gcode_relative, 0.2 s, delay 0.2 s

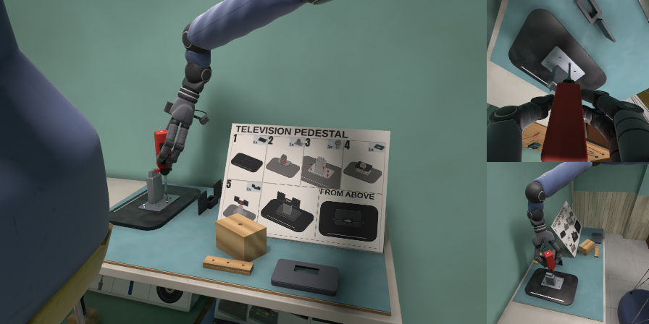R 869 31 998, -20 38 -90, -88 -47 0, 36, tips 0 -30 176, 15 28 177, -15 28 177. Base. Camera -116 -339 1290, 95 13 -29, 13 -99 -1

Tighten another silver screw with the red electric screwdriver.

G91 G1 X-0.3 Y0.2 Z-0.5 A0.0 B0.0 C0.0 S20.9
